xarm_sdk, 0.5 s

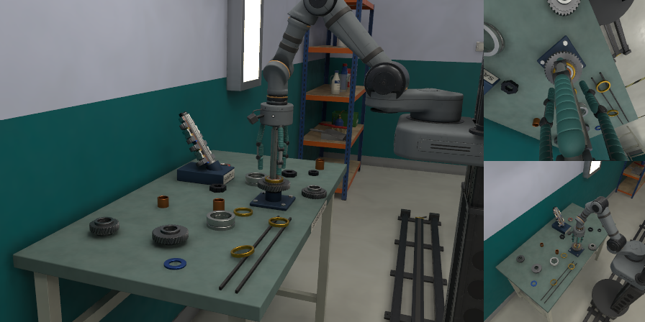R 510 52 120, 0 0 -100, -100 -9 0, 72. Base. Camera 114 1466 516, 33 -91 -25, -94 -34 2
arm.set_servo_cartesian([510.4, 52.3, 120.1, -179.8, -0.1, -84.9])
arm.set_gripper_position(475)
base.move(0.0, 0.0, 0.0)

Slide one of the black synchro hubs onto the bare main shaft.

arm.set_servo_cartesian([510.0, 52.2, 154.1, -179.7, -0.2, -84.9])
arm.set_gripper_position(508)
